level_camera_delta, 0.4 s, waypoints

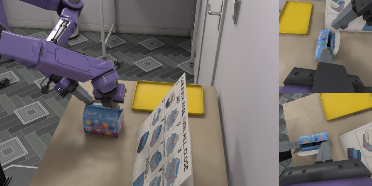R -83 692 878, 10 88 46, 98 0 -21, 0. L -182 710 925, 70 71 -12, -22 5 -97, 0. Base. Camera 837, 0 59 81, 100 0 0

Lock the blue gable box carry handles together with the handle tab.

R500500500500500500501 L500511497498500500501 B500500500
